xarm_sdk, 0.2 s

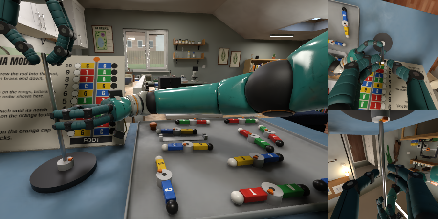R 530 41 125, -30 95 1, -95 -30 0, 16, tips 0 -17 145, 12 17 147, -12 16 147. L 533 49 242, 0 1 -100, 15 99 1, 15, tips 0 17 145, 12 -16 147, -12 -15 147. Base. Head -24 15. Camera 191 -38 216, 88 -39 -26, -40 -91 0
right.set_servo_cartesian([529.7, 40.7, 124.8, -7.2, 89.4, 100.4])
right.set_gripper_position(111)
right.move_thumb(0.0, -17.0, 145.3)
right.move_index(11.5, 16.8, 146.9)
right.move_middle(-11.5, 16.2, 146.5)
left.set_servo_cartesian([532.6, 48.9, 242.3, 179.4, 0.2, 171.1])
left.set_gripper_position(102)
left.move_thumb(0.0, 16.7, 145.2)
left.move_index(11.5, -15.5, 146.6)
left.move_middle(-11.5, -15.5, 146.6)
base.move(0.0, 0.0, 0.0)
head.move(-23.8, 15.0)

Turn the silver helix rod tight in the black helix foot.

right.set_servo_cartesian([529.7, 40.6, 125.2, -11.6, 89.4, 96.0])
right.set_gripper_position(114)
right.move_thumb(0.0, -17.3, 145.4)
right.move_index(11.5, 16.9, 146.5)
right.move_middle(-11.5, 16.8, 146.8)
left.set_servo_cartesian([532.4, 51.1, 243.3, 179.4, 0.2, 188.6])
left.set_gripper_position(101)
left.move_thumb(0.0, 16.8, 145.2)
left.move_index(11.5, -16.2, 146.3)
left.move_middle(-11.5, -15.6, 146.5)
base.move(-0.1, -0.1, 0.0)
